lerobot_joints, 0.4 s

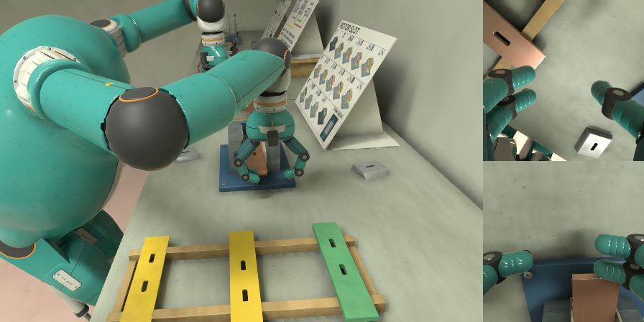R joints 79 82 -46 118 -88 95 62, 444 -285 40, 0 0 -100, -99 11 0, 48, tips 0 -33 129, 12 32 130, -12 32 131. L joints 116 64 -71 126 -76 90 33, 380 108 101, 1 0 -100, 56 -83 0, 49, tips 0 33 146, 12 -32 147, -12 -32 147. Torso joints 403. Base. Camera 305 -941 401, 11 90 -43, 99 -15 -5
{"right_j1.pos": 78.8, "right_j2.pos": 81.9, "right_j3.pos": -45.6, "right_j4.pos": 117.8, "right_j5.pos": -87.6, "right_j6.pos": 94.8, "right_j7.pos": 61.7, "right_grip.pos": 38, "right_thumb_x.pos": 0.0, "right_thumb_y.pos": -33.3, "right_thumb_z.pos": 129.2, "right_index_x.pos": 11.5, "right_index_y.pos": 31.8, "right_index_z.pos": 130.4, "right_middle_x.pos": -11.5, "right_middle_y.pos": 32.0, "right_middle_z.pos": 130.6, "left_j1.pos": 116.0, "left_j2.pos": 63.6, "left_j3.pos": -70.9, "left_j4.pos": 126.5, "left_j5.pos": -75.7, "left_j6.pos": 90.0, "left_j7.pos": 33.1, "left_grip.pos": 39, "left_thumb_x.pos": 0.0, "left_thumb_y.pos": 33.3, "left_thumb_z.pos": 145.6, "left_index_x.pos": 11.5, "left_index_y.pos": -32.3, "left_index_z.pos": 146.7, "left_middle_x.pos": -11.5, "left_middle_y.pos": -32.4, "left_middle_z.pos": 146.9, "t1.pos": 402.5, "forward.pos": 0.0, "left.pos": 0.0, "turn_left.pos": 0.0}

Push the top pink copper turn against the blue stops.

{"right_j1.pos": 79.7, "right_j2.pos": 80.3, "right_j3.pos": -46.0, "right_j4.pos": 117.8, "right_j5.pos": -88.0, "right_j6.pos": 95.6, "right_j7.pos": 63.2, "right_grip.pos": 38, "right_thumb_x.pos": 0.0, "right_thumb_y.pos": -33.0, "right_thumb_z.pos": 129.4, "right_index_x.pos": 11.5, "right_index_y.pos": 31.9, "right_index_z.pos": 130.3, "right_middle_x.pos": -11.5, "right_middle_y.pos": 32.0, "right_middle_z.pos": 131.4, "left_j1.pos": 113.1, "left_j2.pos": 72.3, "left_j3.pos": -71.3, "left_j4.pos": 131.1, "left_j5.pos": -76.5, "left_j6.pos": 88.3, "left_j7.pos": 44.4, "left_grip.pos": 39, "left_thumb_x.pos": 0.0, "left_thumb_y.pos": 33.6, "left_thumb_z.pos": 145.6, "left_index_x.pos": 11.5, "left_index_y.pos": -32.1, "left_index_z.pos": 146.7, "left_middle_x.pos": -11.5, "left_middle_y.pos": -33.1, "left_middle_z.pos": 147.0, "t1.pos": 402.5, "forward.pos": 0.2, "left.pos": 0.1, "turn_left.pos": 0.0}
